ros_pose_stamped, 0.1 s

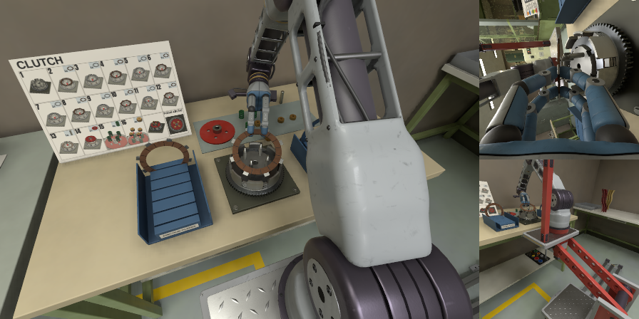R 680 -21 993, -87 36 -33, 30 -13 -94, 0, tips 19 -6 145, 18 6 145, -18 6 145, -18 -6 145. Base. Head -19 49. Camera 287 165 1373, 62 -21 -76, -32 -95 0
pose: {position: {x: 0.6799, y: -0.0210, z: 0.9932}, orientation: {x: -0.679, y: -0.452, z: 0.323, w: 0.480}}
gripper: {position: 0.0000}
thumb: {thumb_x: 0.0187, thumb_y: -0.0062, thumb_z: 0.1450}
index: {index_x: 0.0184, index_y: 0.0056, index_z: 0.1455}
middle: {middle_x: -0.0184, middle_y: 0.0056, middle_z: 0.1449}
ring: {ring_x: -0.0184, ring_y: -0.0063, ring_z: 0.1453}
base: {forward: 0.0000, left: 0.0000, turn_left: 0.000}
head: {pan: -0.331, tilt: 0.857}

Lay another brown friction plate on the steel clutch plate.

pose: {position: {x: 0.6799, y: -0.0210, z: 0.9852}, orientation: {x: -0.679, y: -0.452, z: 0.323, w: 0.480}}
thumb: {thumb_x: 0.0187, thumb_y: 0.0258, thumb_z: 0.1221}
index: {index_x: 0.0184, index_y: -0.0384, index_z: 0.1085}
middle: {middle_x: -0.0184, middle_y: -0.0371, middle_z: 0.1083}
ring: {ring_x: -0.0184, ring_y: 0.0380, ring_z: 0.1080}
base: {forward: 0.0000, left: 0.0001, turn_left: 0.000}
